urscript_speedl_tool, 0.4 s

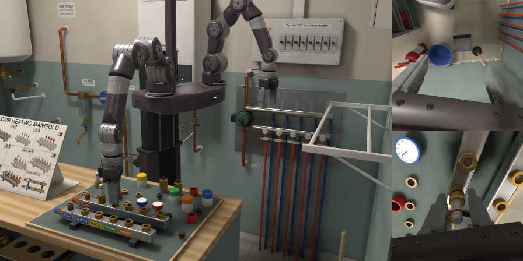R -269 551 1097, 0 100 0, 4 0 -100, 35. L 340 351 1690, 0 100 0, 65 0 76, 94. Base. Camera 1505, 0 28 96, 100 0 0

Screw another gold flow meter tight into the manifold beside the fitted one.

speedl(in_tool([0.000, 0.001, 0.000, -0.01, 0.02, -2.15]), a=5) # right
rq_move(159) # right
speedl(in_tool([0.000, 0.000, 0.000, 0.00, 0.00, 0.00]), a=5) # left
rq_move(0) # left
set_base([0.000, 0.000, 0.000])
